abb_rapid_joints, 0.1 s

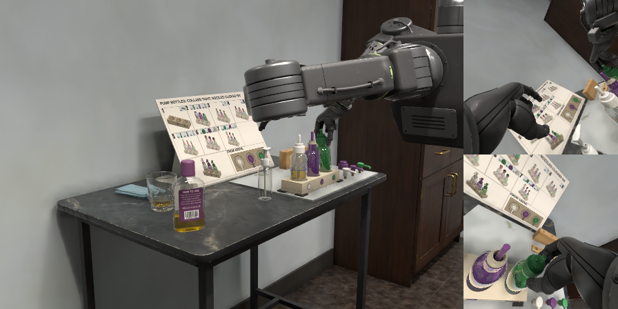R joints 113 33 -125 131 57 -81 127, 442 -130 137, 1 0 -100, 91 -41 1, 27, tips 16 17 105, 20 57 106, 5 57 105, -8 34 56, -18 32 50. L joints 75 77 -89 134 11 -16 70, 475 141 222, 48 -43 -77, -57 52 -64, 25, tips 6 -21 104, 17 -79 105, 5 -37 53, -9 -36 47, -17 -35 42. Torso joints 652. Base. Camera -310 1153 397, 65 -73 -20, -75 -66 -1
T_ROB_R: MoveAbsJ [113.5,33.1,-125.4,131.5,57.4,-81.1,127.4], vmax, fine, tool0;
T_ROB_R: g_MoveTo 26.9;
T_ROB_R: Set_thumb [15.6,17.3,105.1];
T_ROB_R: Set_index [19.8,56.9,105.6];
T_ROB_R: Set_middle [4.9,56.7,105.1];
T_ROB_R: Set_ring [-8.4,33.8,55.7];
T_ROB_R: Set_little [-18.2,32.4,49.6];
T_ROB_L: MoveAbsJ [75.2,77.2,-88.7,134.1,10.6,-16.4,70.2], vmax, fine, tool0;
T_ROB_L: g_MoveTo 24.5;
T_ROB_L: Set_thumb [5.9,-20.8,104.1];
T_ROB_L: Set_index [17.4,-78.5,104.8];
T_ROB_L: Set_middle [5.0,-37.4,52.6];
T_ROB_L: Set_ring [-8.7,-36.0,47.1];
T_ROB_L: Set_little [-17.4,-35.0,42.4];
Set_torso [652.5];
Set_base [0.0,0.0,0.0];

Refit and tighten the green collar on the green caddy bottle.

T_ROB_R: MoveAbsJ [114.1,33.0,-125.2,131.6,58.1,-81.1,127.3], vmax, fine, tool0;
T_ROB_R: g_MoveTo 33.5;
T_ROB_R: Set_thumb [12.6,14.3,104.1];
T_ROB_R: Set_index [19.8,64.9,104.6];
T_ROB_R: Set_middle [4.9,64.7,105.1];
T_ROB_R: Set_ring [-8.5,33.8,55.8];
T_ROB_R: Set_little [-18.1,32.4,49.6];
T_ROB_L: MoveAbsJ [75.1,77.2,-88.7,134.1,10.5,-16.4,70.3], vmax, fine, tool0;
T_ROB_L: g_MoveTo 24.6;
T_ROB_L: Set_thumb [6.0,-20.9,104.1];
T_ROB_L: Set_index [17.4,-78.4,104.8];
T_ROB_L: Set_middle [5.0,-37.4,52.5];
T_ROB_L: Set_ring [-9.0,-35.2,46.8];
T_ROB_L: Set_little [-17.9,-35.0,42.4];
Set_base [0.0,-0.1,0.0];
